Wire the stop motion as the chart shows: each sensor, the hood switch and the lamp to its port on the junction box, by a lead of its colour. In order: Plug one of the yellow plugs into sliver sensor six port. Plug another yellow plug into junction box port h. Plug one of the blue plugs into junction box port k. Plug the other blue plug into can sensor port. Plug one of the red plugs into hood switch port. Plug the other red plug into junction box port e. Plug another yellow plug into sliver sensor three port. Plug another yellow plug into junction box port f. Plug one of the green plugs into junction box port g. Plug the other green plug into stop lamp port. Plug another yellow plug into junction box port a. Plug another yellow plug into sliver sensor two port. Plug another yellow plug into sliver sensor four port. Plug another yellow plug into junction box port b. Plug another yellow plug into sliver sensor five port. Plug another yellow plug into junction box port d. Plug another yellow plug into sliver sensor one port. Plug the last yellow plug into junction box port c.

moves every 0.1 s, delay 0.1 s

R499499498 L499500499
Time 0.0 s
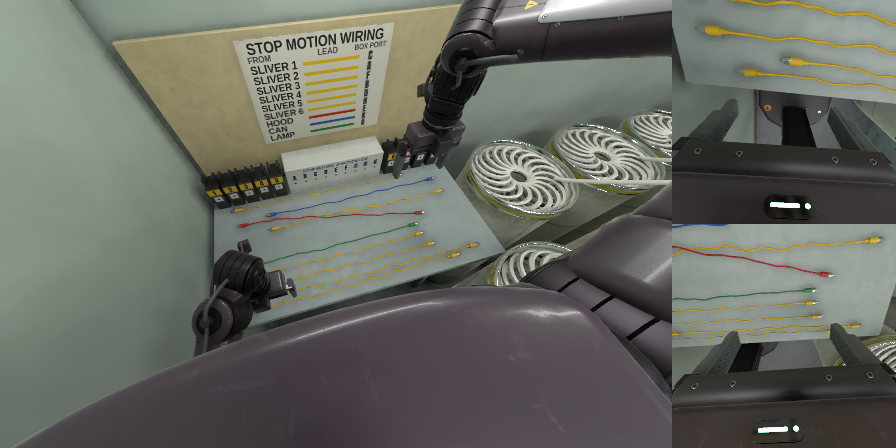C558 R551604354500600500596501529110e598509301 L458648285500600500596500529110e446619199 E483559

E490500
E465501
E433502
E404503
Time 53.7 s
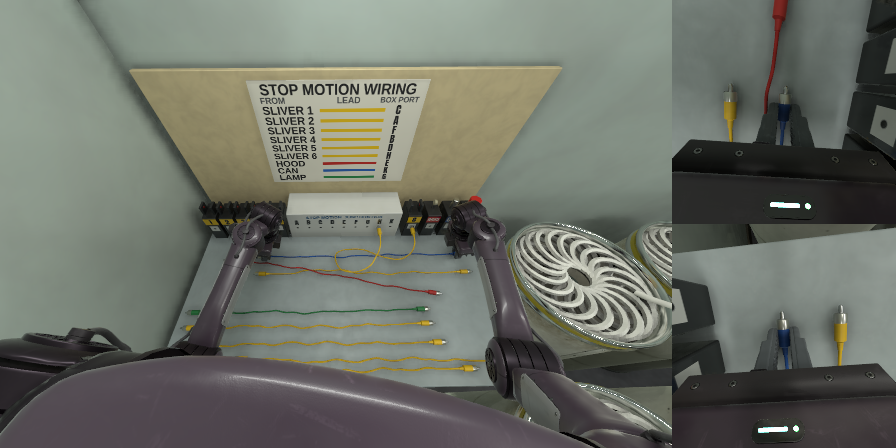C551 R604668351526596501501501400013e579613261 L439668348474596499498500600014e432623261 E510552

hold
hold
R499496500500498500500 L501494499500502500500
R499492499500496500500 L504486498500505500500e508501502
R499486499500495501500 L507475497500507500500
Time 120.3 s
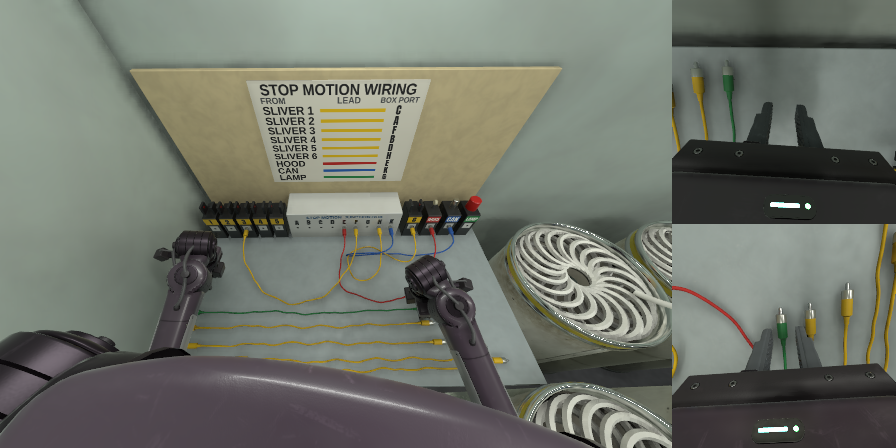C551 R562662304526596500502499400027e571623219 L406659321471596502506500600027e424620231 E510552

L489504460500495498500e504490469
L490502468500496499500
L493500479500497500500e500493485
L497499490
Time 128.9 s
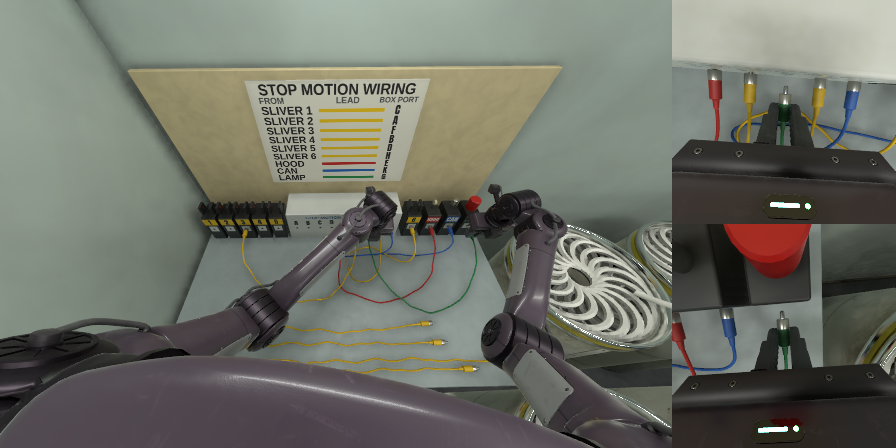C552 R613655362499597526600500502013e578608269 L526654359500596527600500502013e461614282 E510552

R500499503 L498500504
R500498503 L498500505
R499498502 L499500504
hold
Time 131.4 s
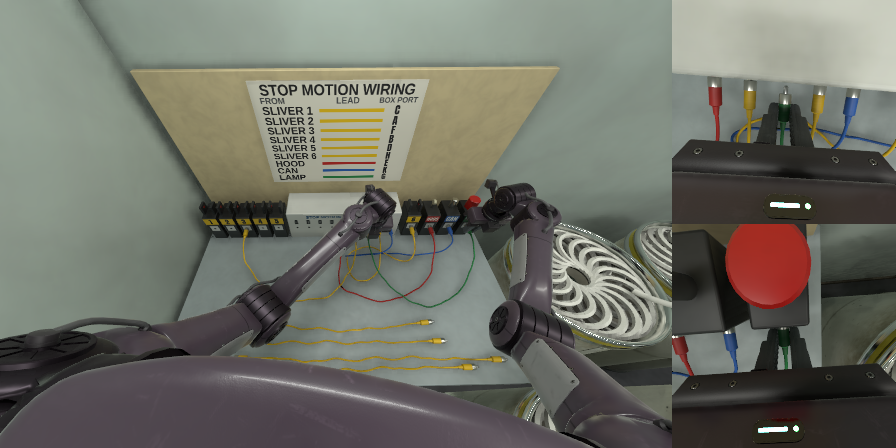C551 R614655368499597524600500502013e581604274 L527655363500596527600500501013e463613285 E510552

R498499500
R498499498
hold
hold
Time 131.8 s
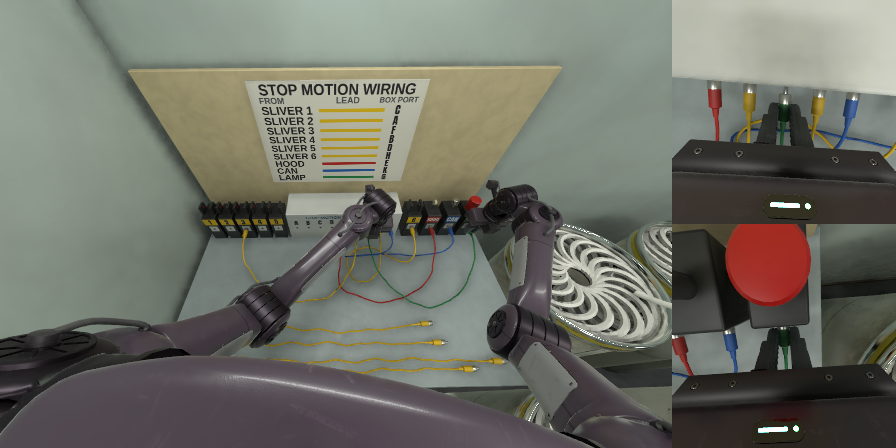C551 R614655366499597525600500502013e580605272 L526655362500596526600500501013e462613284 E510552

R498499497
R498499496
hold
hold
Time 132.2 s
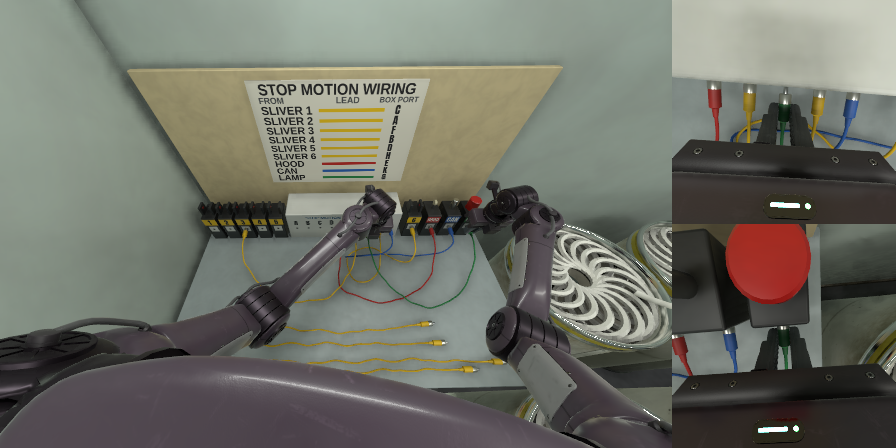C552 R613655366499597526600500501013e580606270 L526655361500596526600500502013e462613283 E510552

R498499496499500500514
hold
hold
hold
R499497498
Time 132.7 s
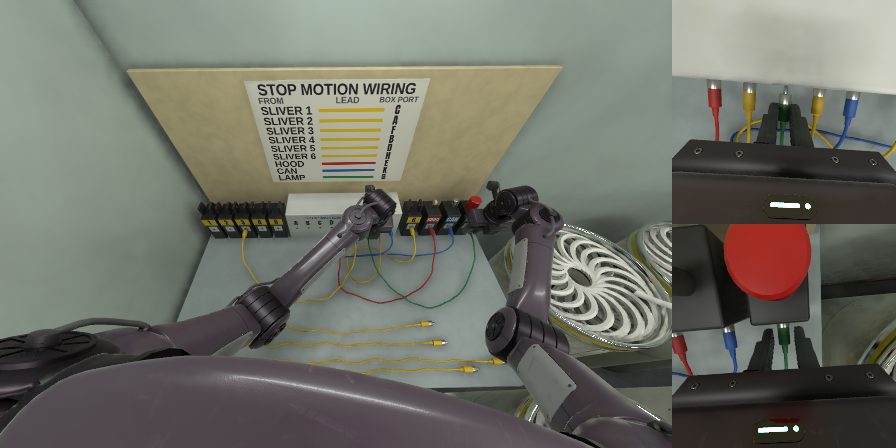C552 R613655365500597526600500501027e580606270 L526655361500596527600500502013e462613283 E510552

R499491497
R498483494
R495480489500503500500
R491482484500507500500
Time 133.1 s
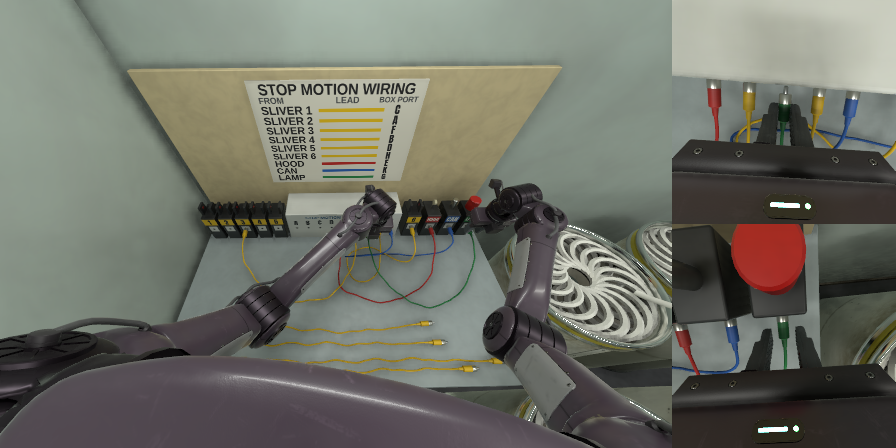C552 R614652364499597525600500501027e578606271 L526655361500596526600500502013e462613283 E510552

R486490479500511500500
R482498476500515500500
R482501475500517500500
R483500474500517500500
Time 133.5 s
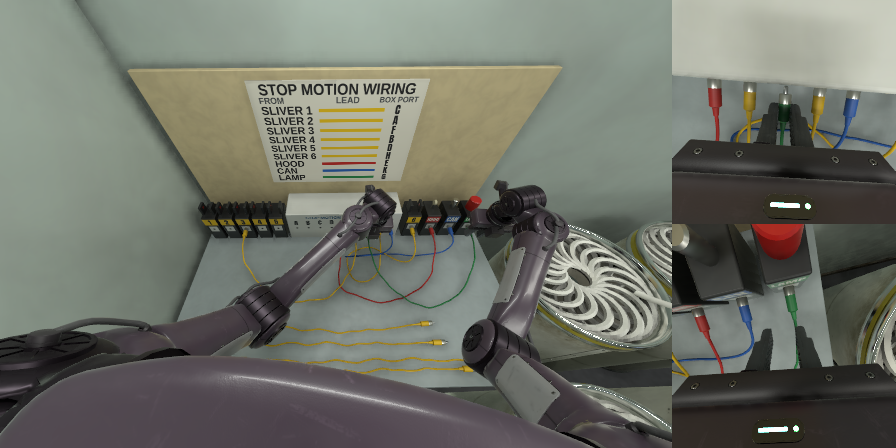C552 R608647356504597526599500485027e569613265 L526655361500596526600500502013e462613283 E510552

R482501474499516500500
R481502474499516500500
R481501474500517500500
R482500475500517500500
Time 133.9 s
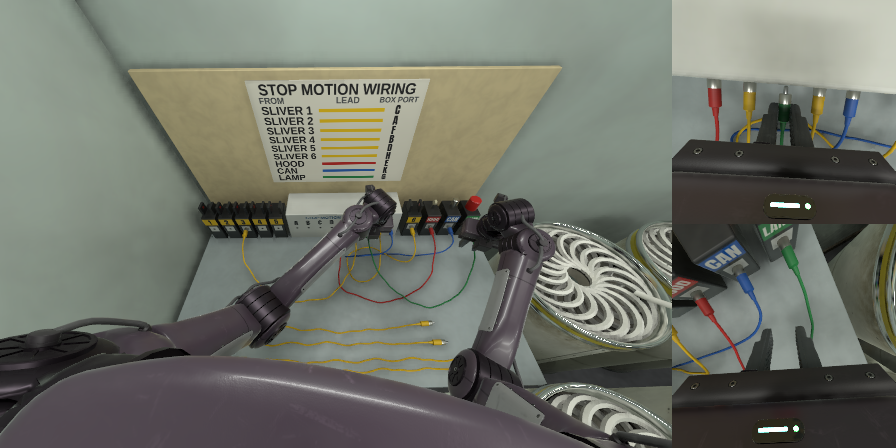C552 R601648345510597523592500460027e563620254 L526655362500596527600500502013e462613284 E510552

R482501475500516500500
R482501475500516500500
R483501474499517500500
R483501474499517500500
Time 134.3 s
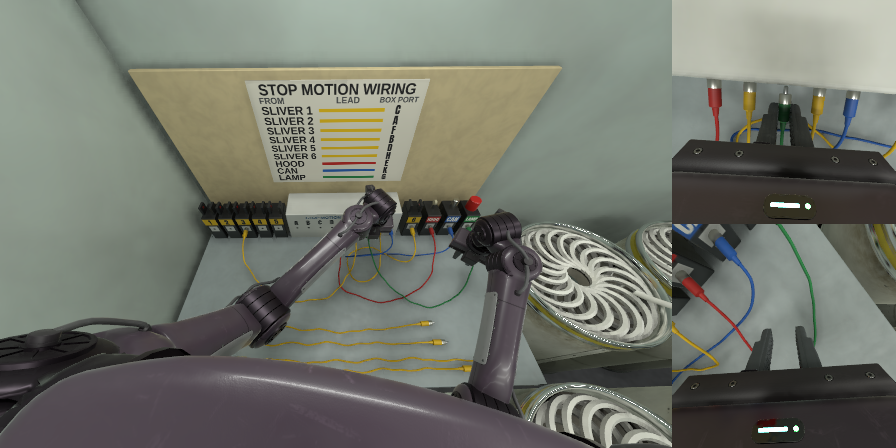C552 R593648334516597521578500438027e560624242 L527655362500596527600500502013e462613284 E510552

R480502473500516500500e500503478
R478504473500516500500
R477505473500516500500
R476505473500517500500
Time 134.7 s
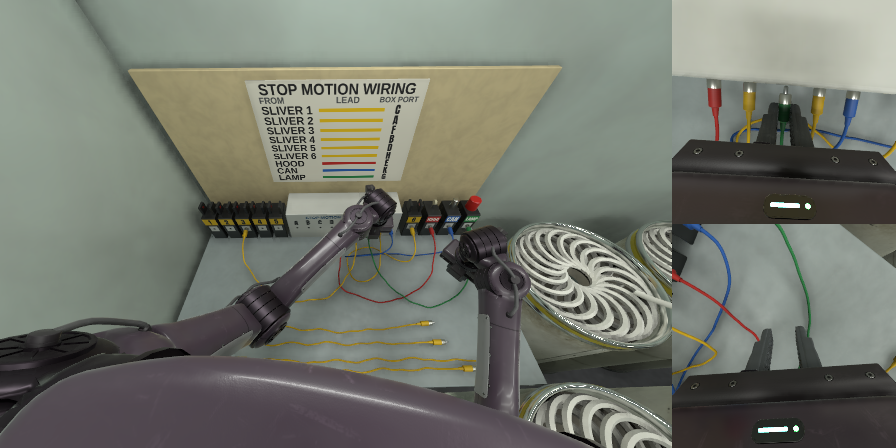C551 R585650322521597515560500420027e561625230 L527655362500596526600500502013e462613284 E510552

R476505473500517500500
R477505473500516500500
R477504474500516501500
R476504474499517501500
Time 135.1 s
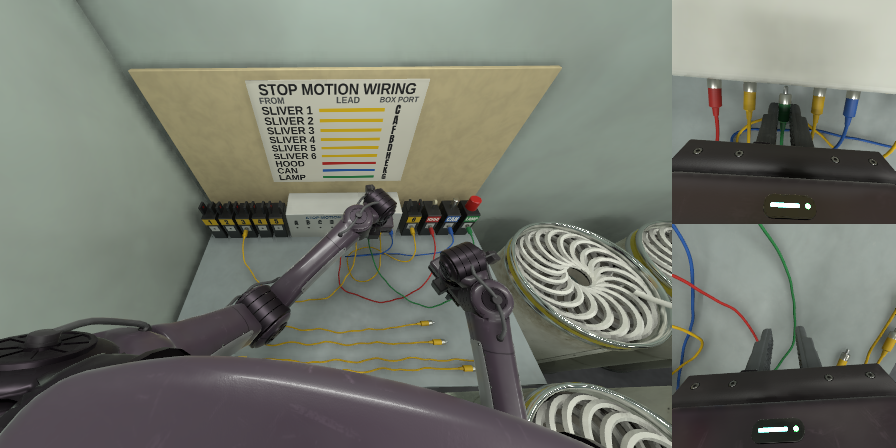C551 R576652312524597511540500408027e566624219 L527655362500596527600500502013e462613284 E510552

R476504473499517500500
R477505474500516500500
R481509477500514500500
R486512481500511500500
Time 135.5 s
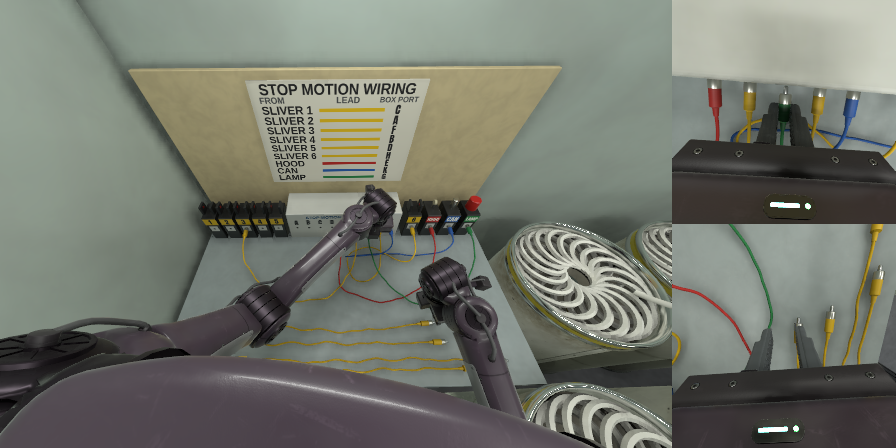C551 R566654300525597504516500401027e570622212 L527655362500596527600500502013e463613284 E510552

R493515489500507500500
R500515496
hold
R500502499
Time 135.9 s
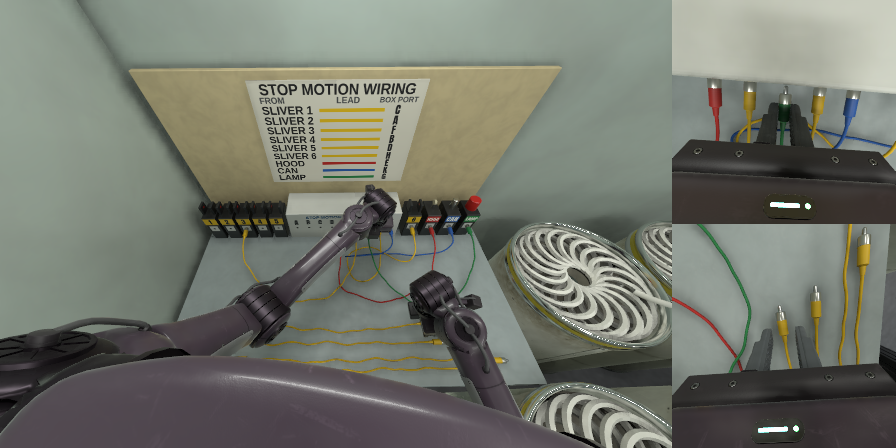C551 R561661294526597500501500400027e574620209 L527655362500596527600500501013e463613284 E510552

hold
hold
hold
L498499500
L498499501
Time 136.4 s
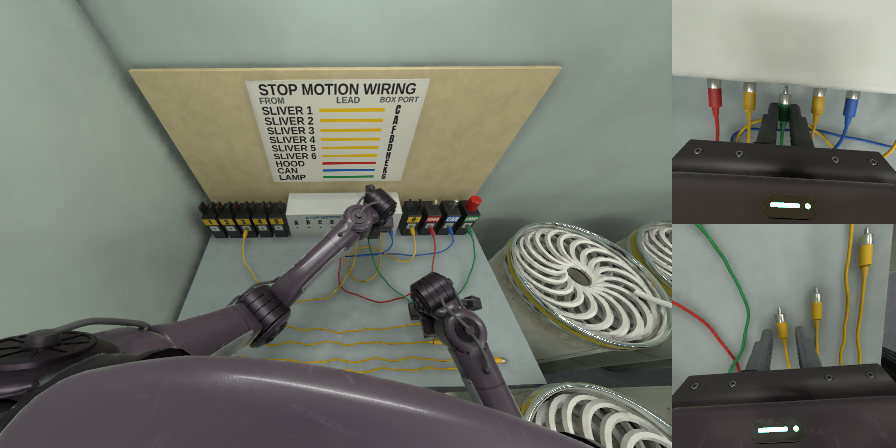C551 R562661294526597500501500400027e574620208 L527655362500596527600500501013e463613284 E510552

L498499502
L499500503
L499499504
L498499505
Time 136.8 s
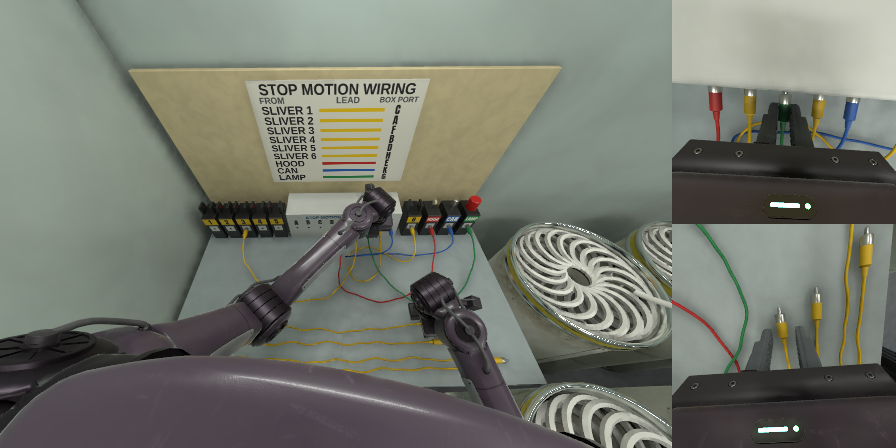C551 R562661294526597500501500400027e574620209 L526655363500596526600500501013e463613285 E510552

L498499506
L498499507
L499499508
L499499509
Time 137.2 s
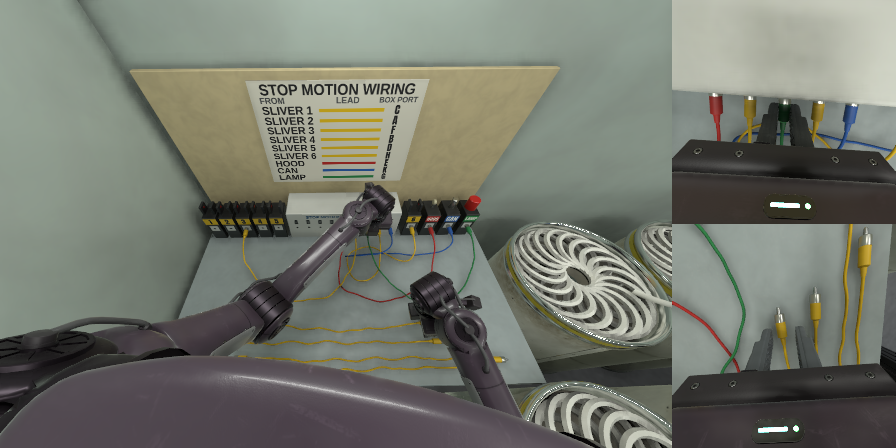C551 R562661294526597500501500400027e573620210 L526655365500597526600500501013e464612287 E510552

L499499508
hold
hold
L498499505
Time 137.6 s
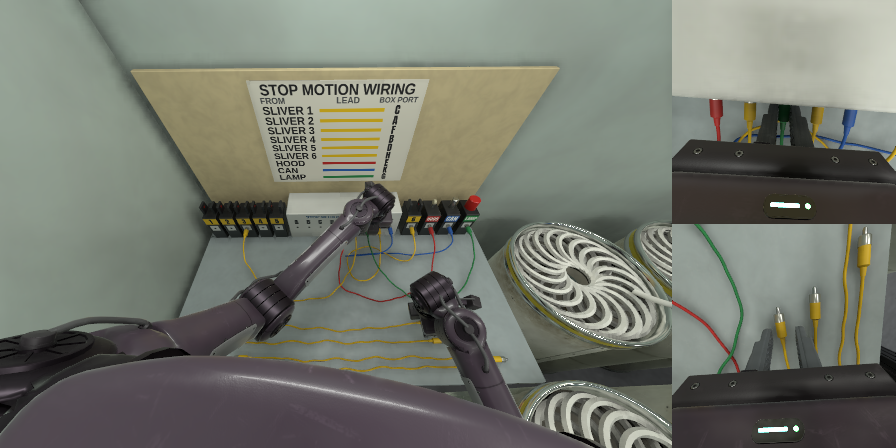C551 R562661295526597500501500400027e574621210 L526655366499597525600500501013e465611288 E510552

L498499503
L498499501
L498499499
L498499497
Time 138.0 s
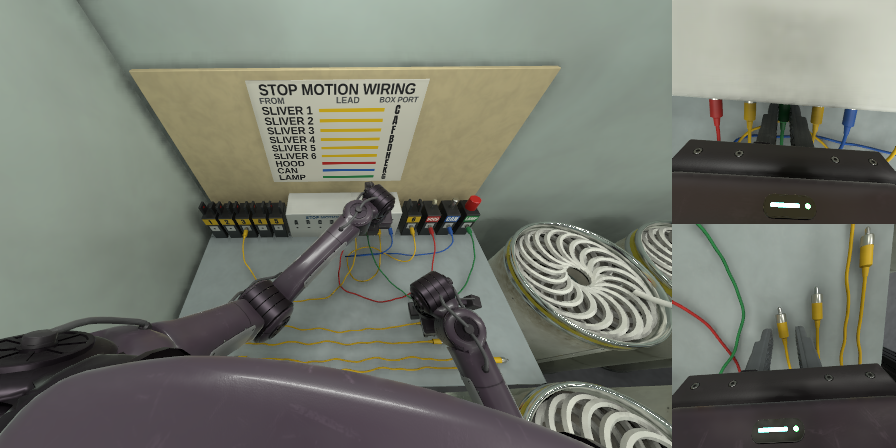C551 R562661294526597500501500400027e573620209 L526655365500597526600500501013e464612286 E510552

L498499495
hold
hold
L498499495500500500514
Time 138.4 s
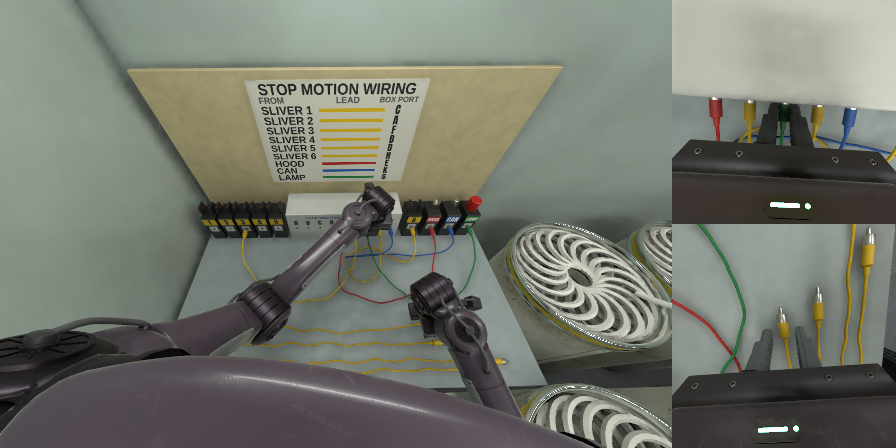C552 R562661293526597500501500400027e573620208 L526655364500596527600499501013e463612284 E510552

hold
hold
hold
hold
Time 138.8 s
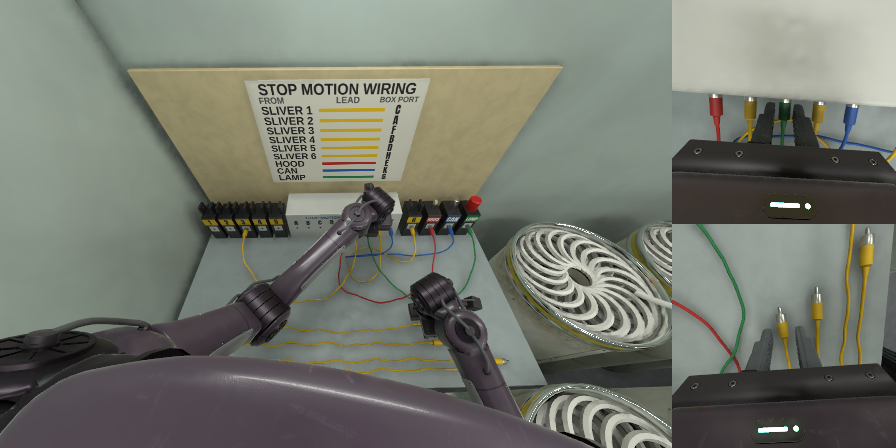C552 R562661293526597500501500400027e574620208 L526655364500596527600499501021e462613284 E510552

hold
L499498500
L499491497
L498482493
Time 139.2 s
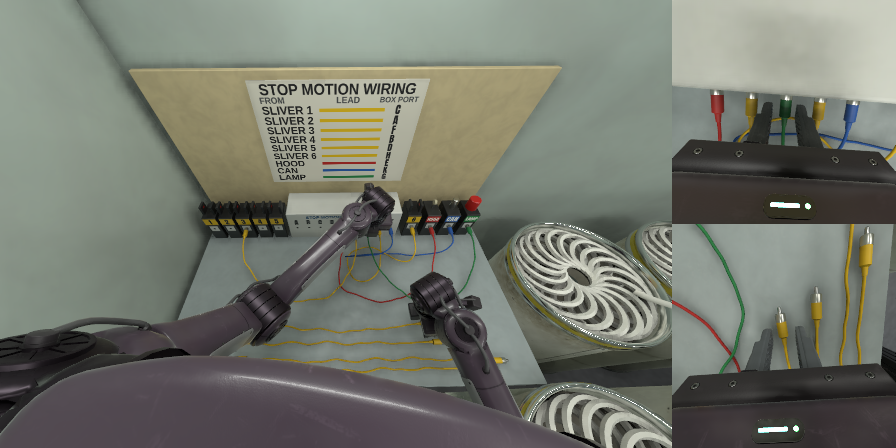C551 R562661294526597500501500400027e574620209 L526655364500596527600500501027e463613285 E510552

L494478485
L488478478
L480485476500497500500
L472493477500493500500
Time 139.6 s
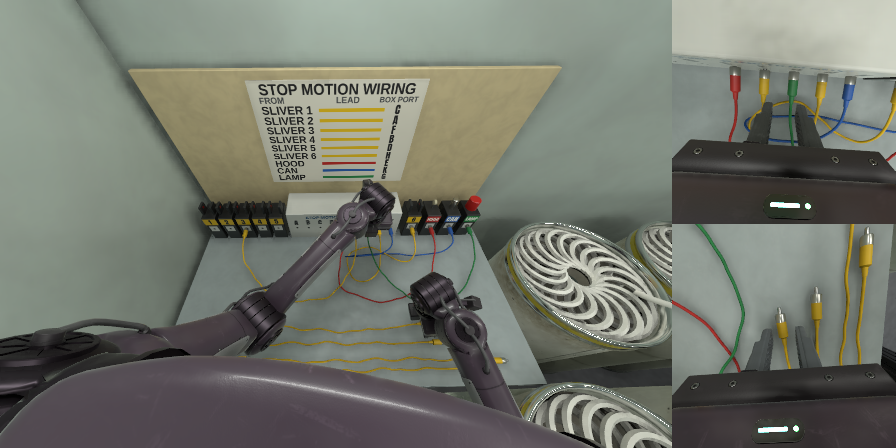C551 R562661294526597500501500400027e573620208 L523645357500596527600499502027e460615282 E510552

L465499481499489501500
L462501485499486500500
L460503486500484500500
L460504485500484501500e477506484
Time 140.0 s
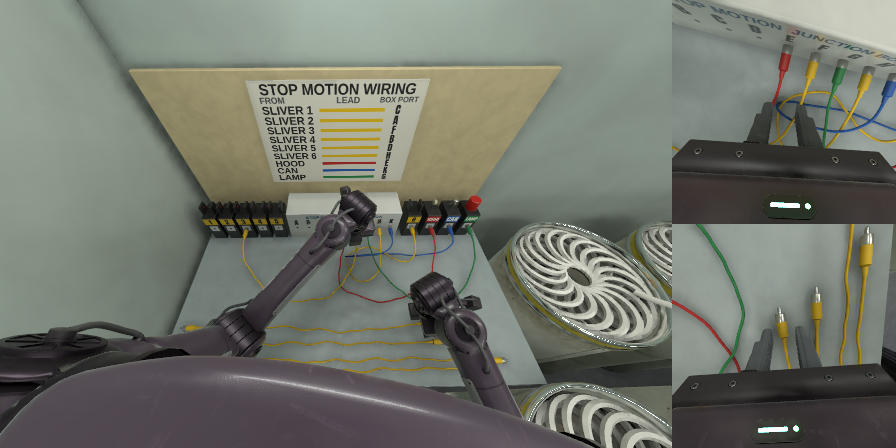C551 R562661294526597500501500400027e574620209 L507645349496596526598499520027e450620275 E510552

Re495502501 L461503485500485500500
L461502485499485500500
L461502486499485500500
L461503487500485501500
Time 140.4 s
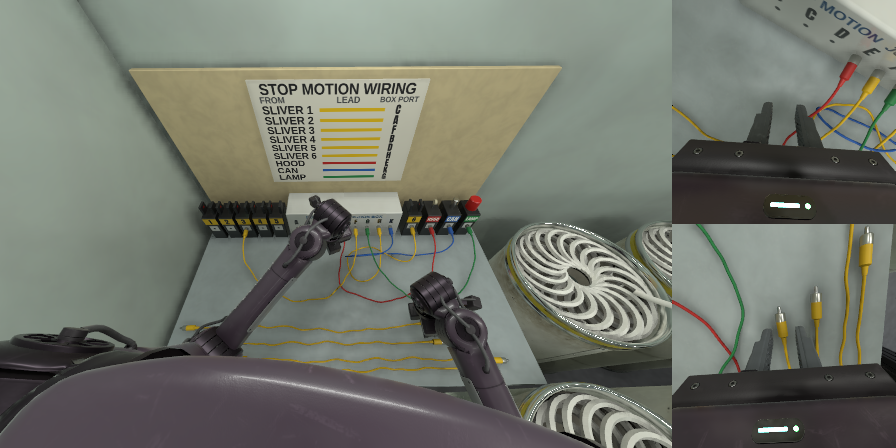C551 R562661294526597500501500400027e573621209 L492646343490596524592499540027e440622267 E510552

L461504487500485501500
L461503487500485500500
L461503486500485500500
L462504484500486500500
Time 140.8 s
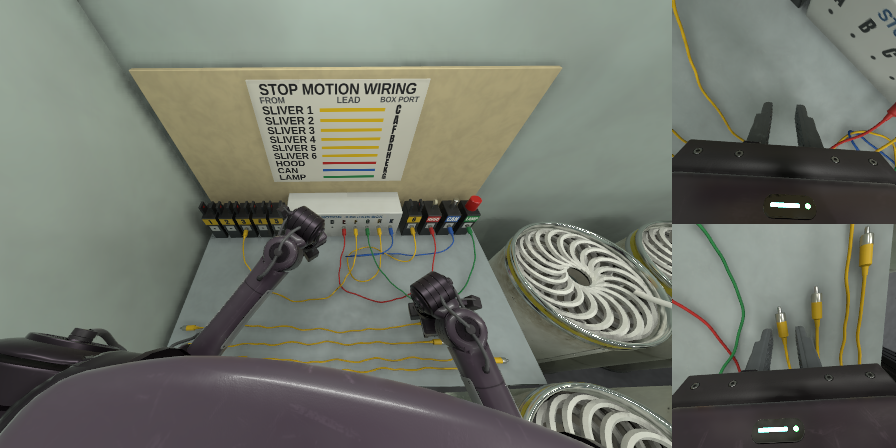C551 R562661294526597500501500400027e573621209 L473648337484596521578499562027e430623259 E510552

L462505482499486500500
L463505480499486501500
L465505479500487501500
L465504480500487501500
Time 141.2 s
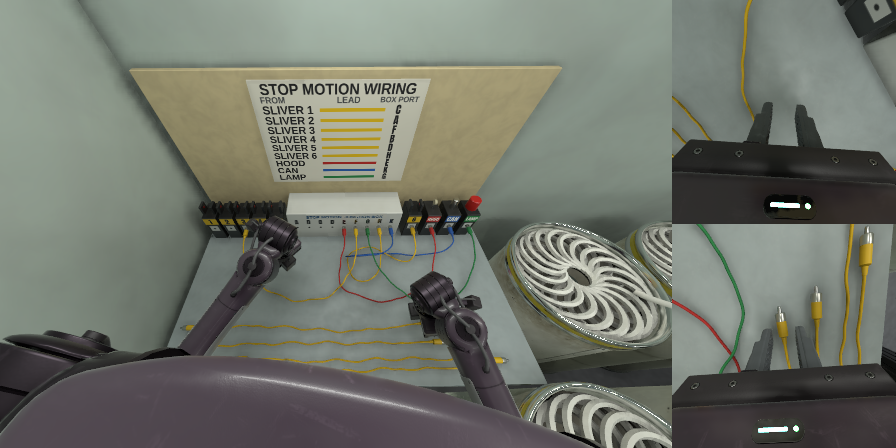C551 R562661294526597500501500400027e573621209 L458650330481597517565500576027e421621248 E510552

L465504480500486500500
L465504481500486500500
L464505481500487501500
L464504481500487501500
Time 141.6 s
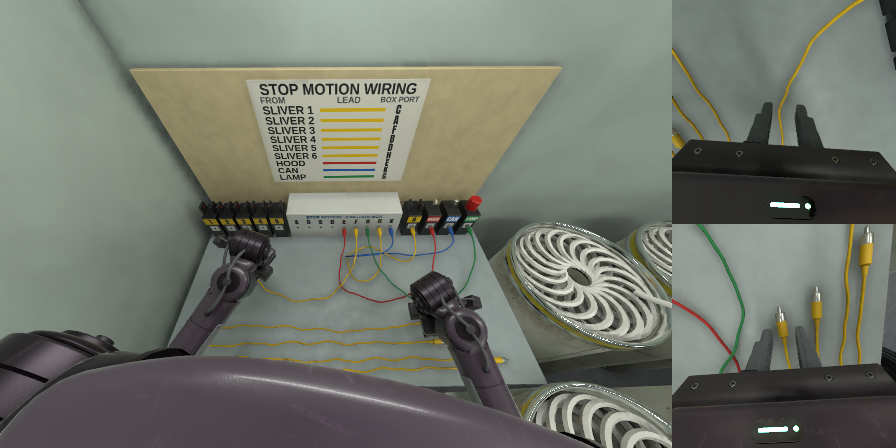C551 R562661294526597500501500400027e573621209 L441652321477597512546500589027e416618236 E510552

L464504481500486500500
L465505482500486500500
L466507483500488501500
L469508485499489501500
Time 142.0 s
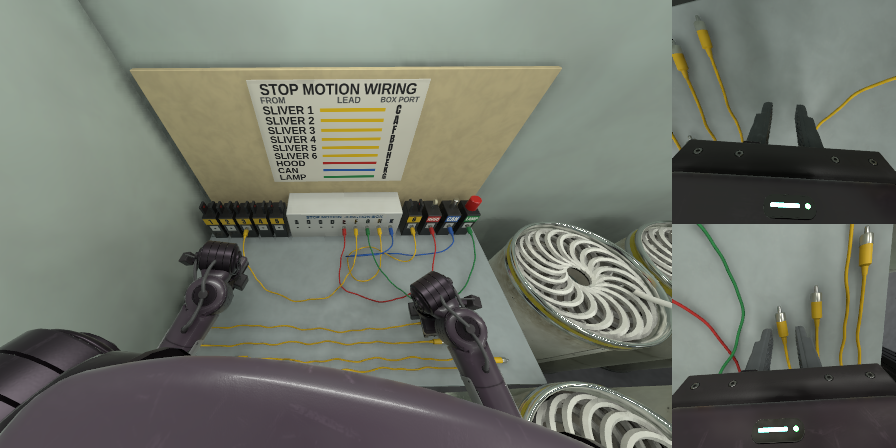C551 R562661294526597500501500400027e573621209 L425655313475597507526500596027e416615225 E510552

L479512491499493500500
L491514496500498500500
L498508499
L500502499
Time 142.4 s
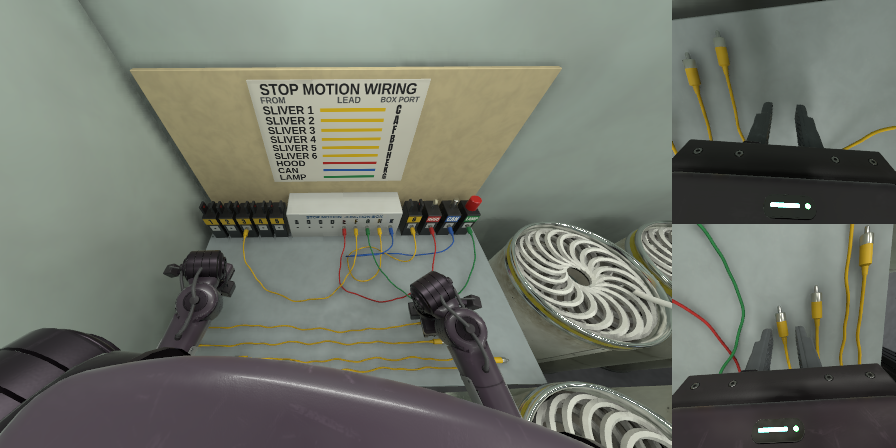C551 R562661294526597500501500400027e573621209 L417660310475597504518501598027e420615219 E510552

hold
hold
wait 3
L502499499
hold
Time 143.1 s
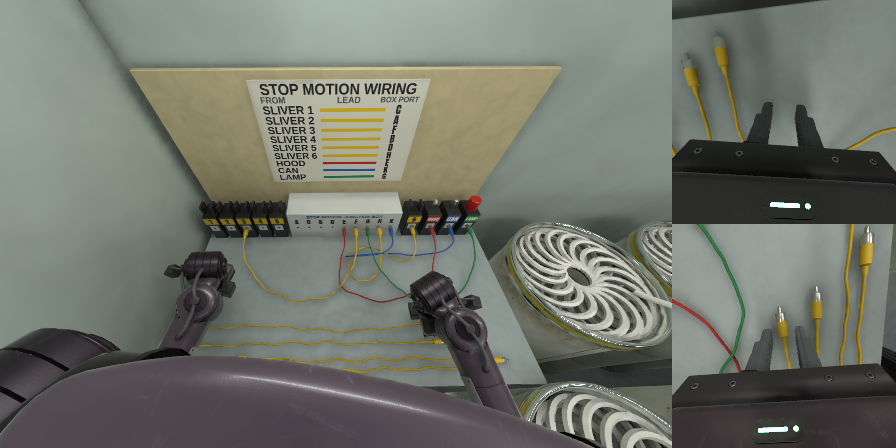C551 R562661294526597500501500400027e573621209 L417660310475597504519500598027e420614219 E510552

hold
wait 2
R502499498 B500500503
R504499496500501500500 B500500507
R505500494500502500500 B500500510
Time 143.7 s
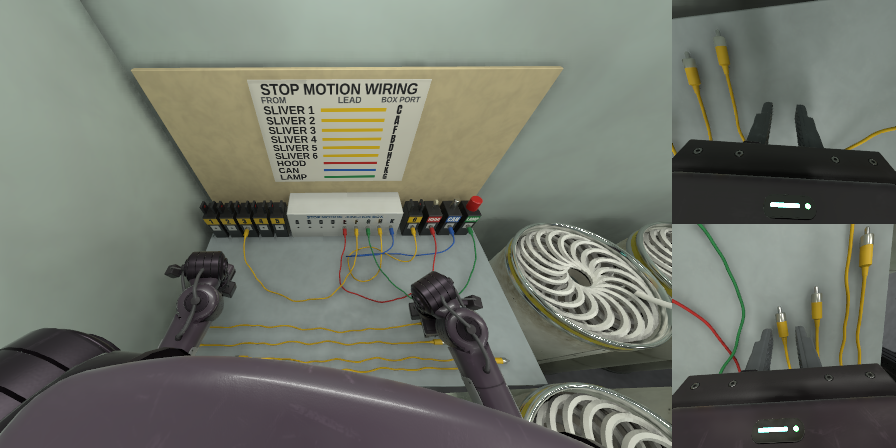C551 R563661294526597500501500400027e573621209 L417660310475597504519500598027e419614219 E510552

R506500493500503500500 B500500513
R508500492500503500500 B500500515
R509500491500504500500 B500500517
R509499490500504500500 B500500519
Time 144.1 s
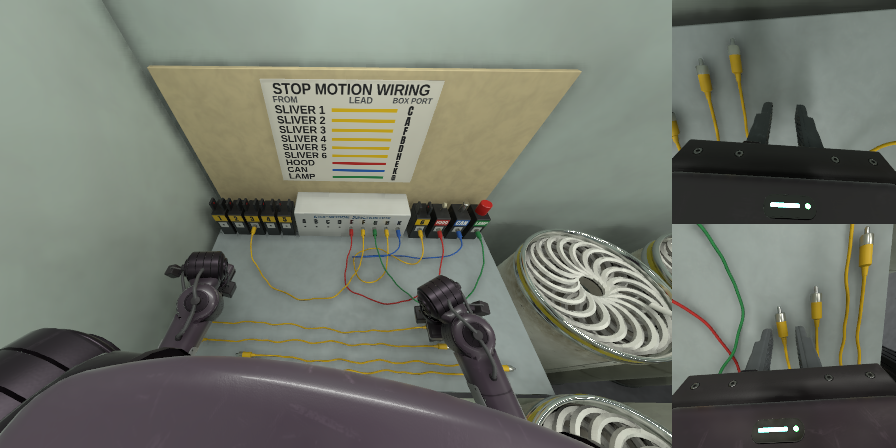C551 R565661291526597499498500400027e573620206 L417660310475597504519500598027e419614219 E510552

R510499489500504500500 B500500521
R510500489500504500500 B500500522
R510500489500504500500 B500500522
R510499489500504500500 B500500521
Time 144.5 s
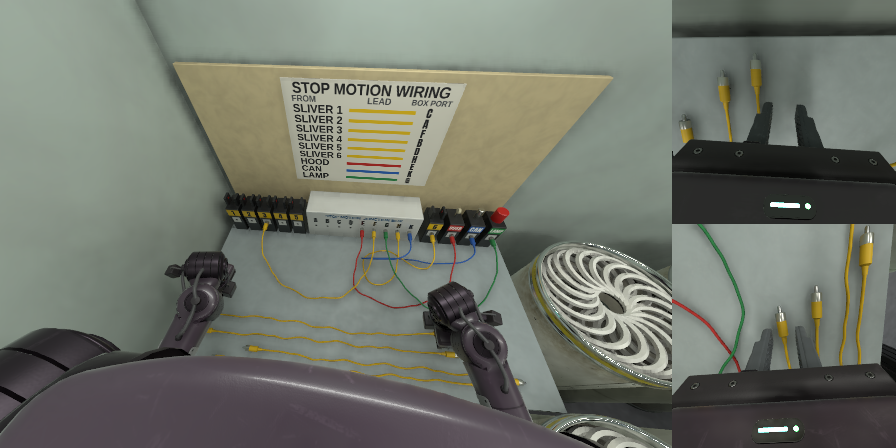C551 R570661287525597497490500400027e573618201 L417660310475597504519500598027e419614220 E510552

R509499489500504500500 B500500520
R508500489500504500500 B500500519
R508500490500504500500 B500500518
R506500491500503500500 B500500516
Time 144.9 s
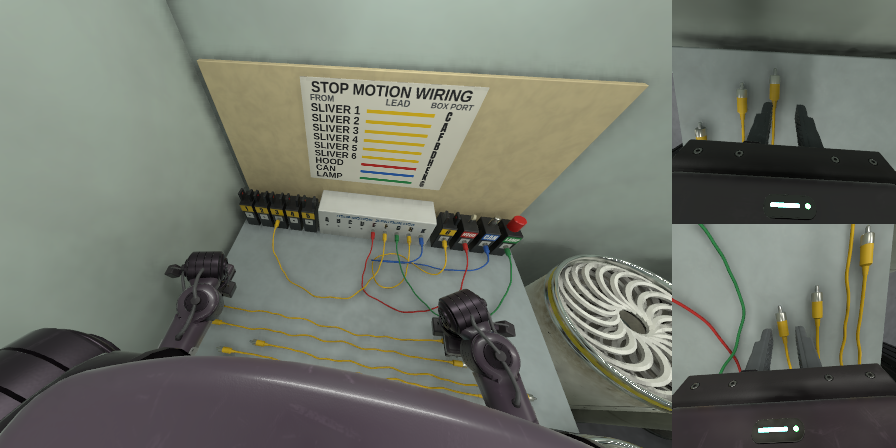C551 R573661283525597496485500401027e572616197 L417660310475597504519500598027e419614219 E510552

R505500493500502500500 B500500513
R504500494500502500500 B500500510
R503499496 B500500507
hold
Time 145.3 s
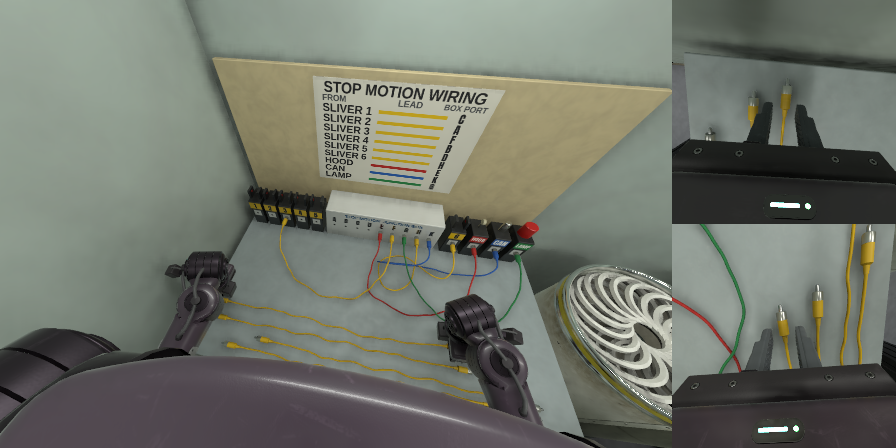C551 R576661280525597495481499402027e571615193 L417660310475597504519500598027e419614220 E510552

hold
hold
R500501499 L500501499
R501503499500499500500 L499503499
R501504498501497500500 L499505500
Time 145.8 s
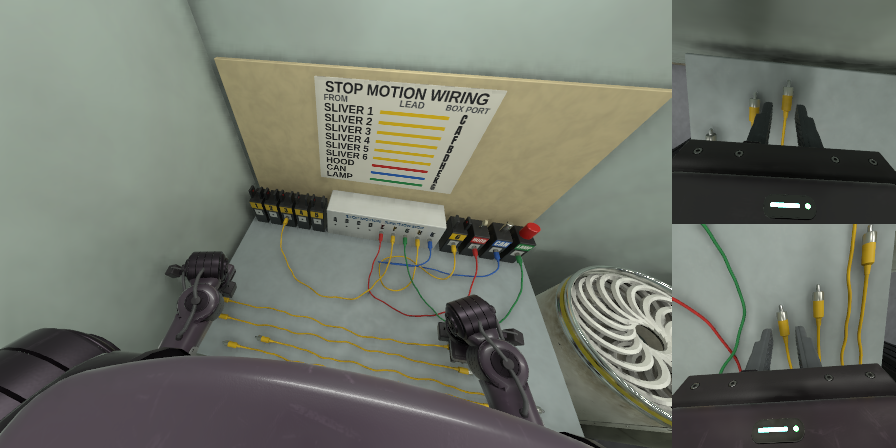C551 R576661280525597495481499402027e571615193 L417660310475597504519501598027e419614219 E510552

R501505498501497500500 L499506501
R501505498500497499500 L500506501501501500500
R501506499500497499500 L500506501
R502506499 L499506500
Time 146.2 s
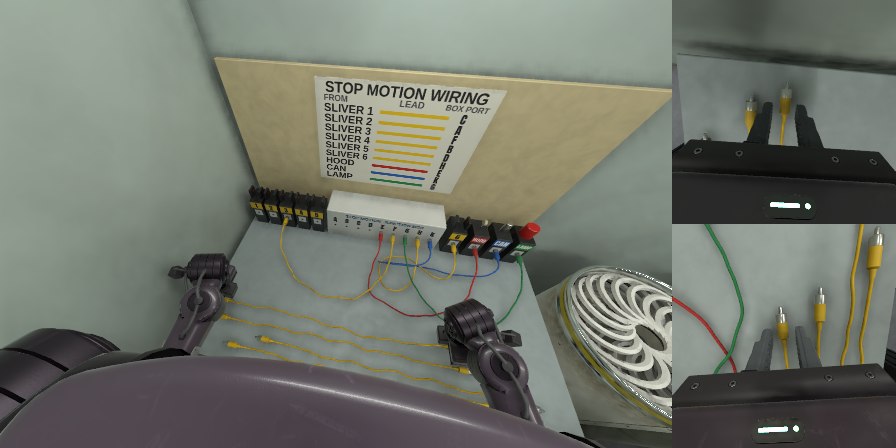C551 R576663279526597496485500401027e573614192 L417663311475597505519500598027e420615219 E510552

R502506499 L499506500
R502506499 L498506500
R502505499 L498506500
R502504499 L499505500
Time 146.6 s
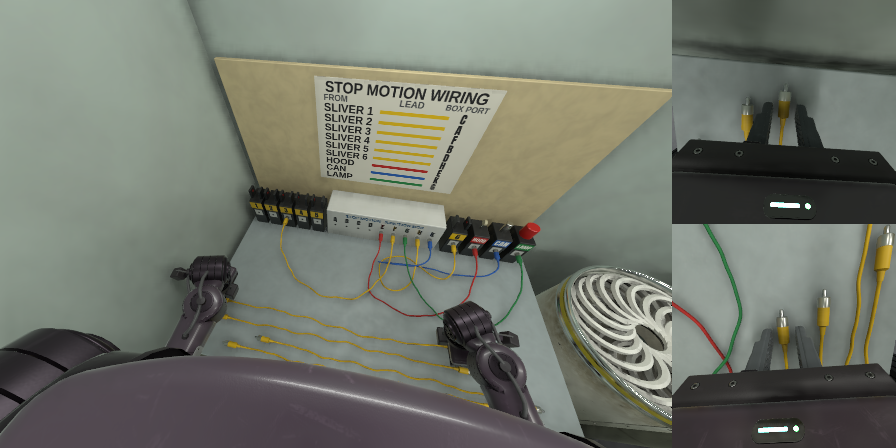C551 R577667279526597497486500401027e574613192 L416666312475597505519500598027e421615220 E510552

R501503499 L499503499
hold
L500500499
R500500499500500500473 L500500499500500500473
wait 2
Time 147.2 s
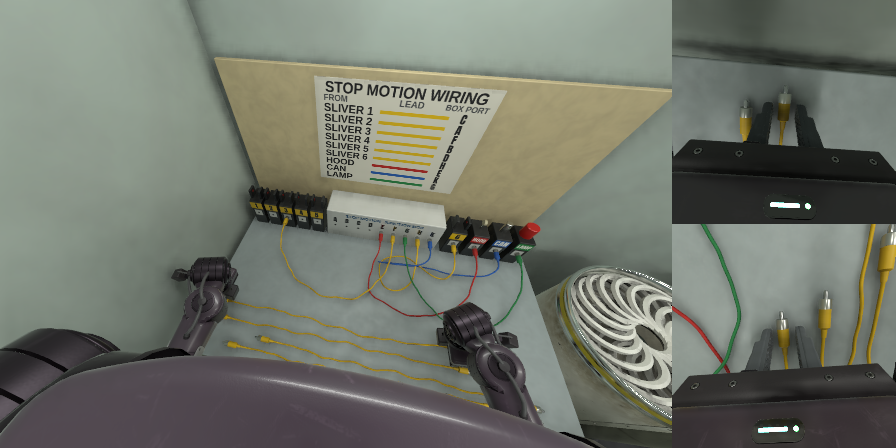C551 R578668279526597497486500401027e574613192 L416668312475597505519500598027e422616220 E510552

hold
R500500499
hold
hold
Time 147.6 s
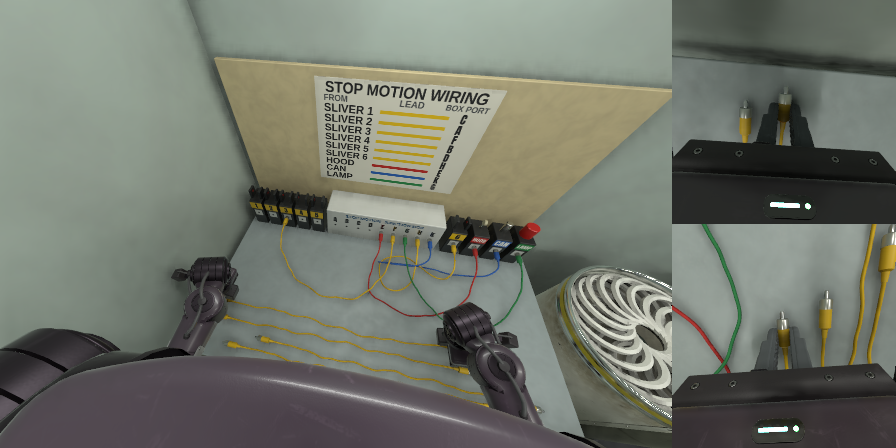C551 R578668279526597497486500401013e574613192 L416668312475597505519500598013e422616219 E510552

hold
hold
hold
hold
L499499499
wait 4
Re493502499
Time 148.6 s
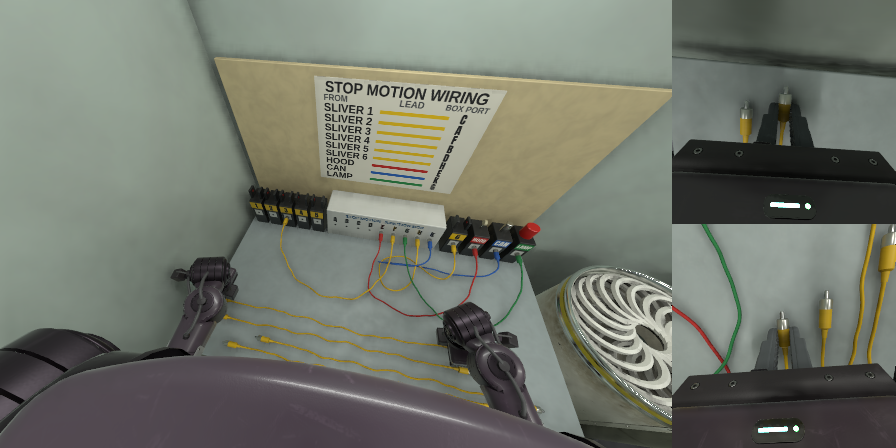C551 R578668279526597497486500401013e574613192 L416668312475597505519500598013e422616219 E510552

hold
R499498499e491502500 L500499499
R498491501 L502495500
R497483504 L503491501
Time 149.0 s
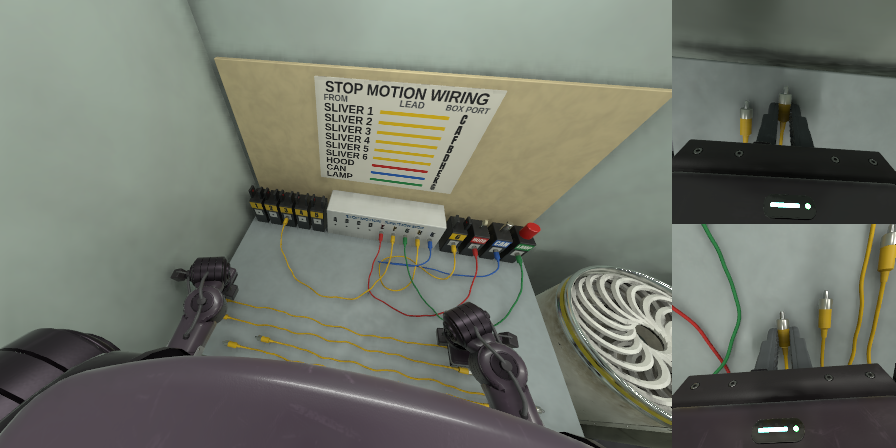C551 R578668279526597497486500401013e571614192 L416668312475597505519500598013e422615219 E510552

R495475505 L505486502
R492473508501498500500 L506481503
R487480514502492500500 L507478504500501500500
R483488519503487499500 L507478506501503500500
